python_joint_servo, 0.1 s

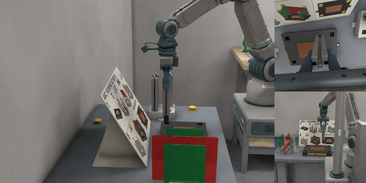R joints -27 21 0 97 -1 62 30, 501 229 227, 0 -1 -100, -4 -100 1, 30. Torso joints 555. Base. Camera 495 1586 619, 9 -95 -30, -100 -9 -2
arm.servo_j([-0.479, 0.371, 0.005, 1.701, -0.010, 1.075, 0.528])
arm.gripper.move(0.030)
torso.move(0.555)
base.move(0.000, 0.000, 0.000)

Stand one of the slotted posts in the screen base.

arm.servo_j([-0.527, 0.415, 0.018, 1.631, -0.014, 1.100, 0.590])
arm.gripper.move(0.020)
